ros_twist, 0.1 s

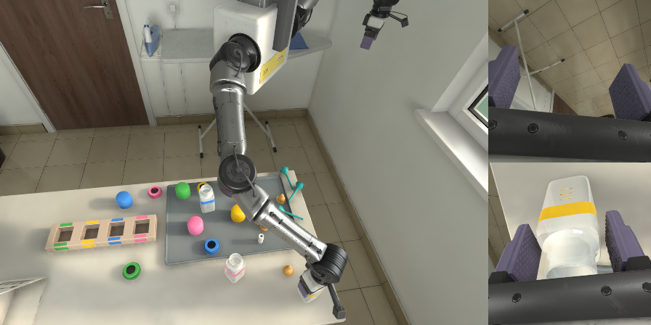R 562 -554 83, 0 0 -100, -53 -85 0, 68. L 355 346 429, 0 0 -100, 0 -100 0, 94. Base. Camera 483 -913 940, -31 58 -76, 85 52 5

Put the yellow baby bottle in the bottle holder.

right_twist: {linear: {x: 0.000, y: 0.000, z: 0.000}, angular: {x: -0.03, y: 0.01, z: 0.00}}
right_gripper: {position: 0.044}
left_twist: {linear: {x: 0.000, y: 0.000, z: 0.000}, angular: {x: 0.00, y: 0.00, z: 0.00}}
left_gripper: {position: 0.094}
cmd_vel: {linear: {x: 0.000, y: 0.000}, angular: {z: 0.00}}
